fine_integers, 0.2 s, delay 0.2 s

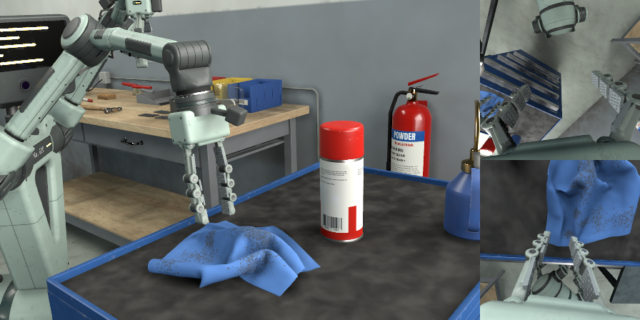R 549 -443 41, 10 -14 -99, -79 -61 1, 41. L 406 -36 245, 0 0 -100, 0 100 0, 116. Camera 576 -1196 331, 3 96 -27, 100 -4 -6
54942,-44271,4104,27380,-13484,2333,4148,40556,-3575,24457,11,-31407,21,11600

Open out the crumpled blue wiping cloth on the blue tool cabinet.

55868,-47452,8020,27384,-12795,3427,4148,40560,-3588,24453,10,-31408,20,11600
